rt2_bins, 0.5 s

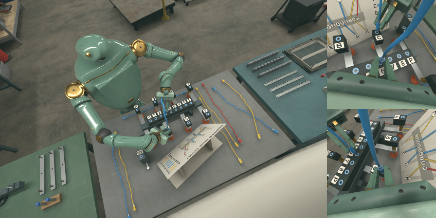R 557 16 160, -12 71 -69, 99 17 0, 15. L 443 106 164, 47 -55 -69, -77 -64 0, 15. Base. Camera 887 -159 1087, -43 25 -87, 67 73 -13

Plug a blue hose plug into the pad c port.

0 128 128 123 128 128 128 255 128 127 122 128 128 128 255 128 128 128
